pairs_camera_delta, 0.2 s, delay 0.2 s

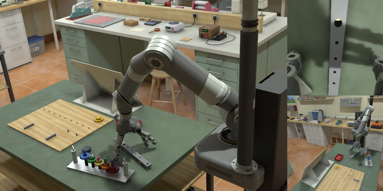R -58 253 1824, 11 89 44, 83 -33 46, 150, tips 0 -87 178, 30 113 166, 0 87 180, -30 113 166. Base. Camera 1042, -8 -90 -43

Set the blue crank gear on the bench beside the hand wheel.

position x=-1 y=-8 z=-4 grip=-10 thumb thumb_x=+0 thumb_y=+7 thumb_z=-2 index index_x=+0 index_y=+12 index_z=-9 middle middle_x=+0 middle_y=-9 middle_z=-1 ring ring_x=+0 ring_y=+11 ring_z=-9 | base forward=+0 left=+0 turn_left=+0.0
